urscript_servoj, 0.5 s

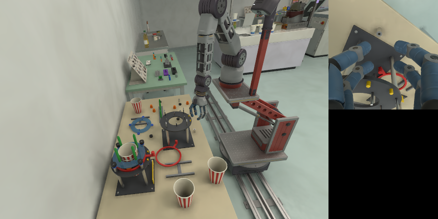R joints -37 34 143 3 -8 -90, 534 226 149, 15 11 -98, -57 82 0, 35, tips 18 -26 146, 18 25 147, -18 25 147, -18 -25 147. Torso joints 501. Base. Camera 739 1102 830, 1 -83 -56, -99 6 -11
servoj([-0.6464, 0.5962, 2.4960, 0.0467, -0.1399, -1.5791])
rq_move(184)
set_thumb([0.018, -0.026, 0.146])
set_index([0.018, 0.025, 0.147])
set_middle([-0.018, 0.025, 0.147])
set_ring([-0.018, -0.025, 0.147])
set_torso([0.501])
set_base([0.000, 0.000, 0.0000])

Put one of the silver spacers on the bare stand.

servoj([-0.6918, 0.8334, 2.4551, 0.2210, -0.4037, -1.4225])
rq_move(183)
set_index([0.018, 0.026, 0.147])
set_middle([-0.018, 0.026, 0.147])
set_ring([-0.018, -0.026, 0.147])
